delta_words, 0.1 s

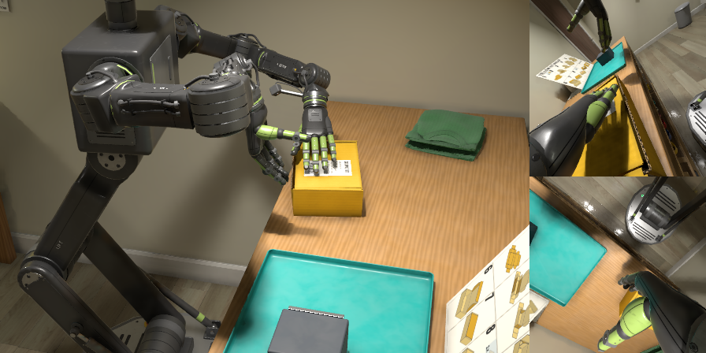R 48 690 1250, 87 43 -24, -41 90 12, 96, tips 15 -12 123, 21 106 124, 4 106 125, -13 107 122, -28 101 104. L 99 840 1504, -1 99 -17, 2 17 99, 29, tips 56 -104 74, 27 -143 98, 4 -153 102, -18 -145 97, -40 -122 85. Base. Camera 1732, -1 50 86, 100 2 0

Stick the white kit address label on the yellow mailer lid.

R right 1t500500500i500500500m500500500r500500500l499503498 L left 1 down 13 tipaway 0 close 1t500500500i500498498m500500500r500501500l500500500 B500500500
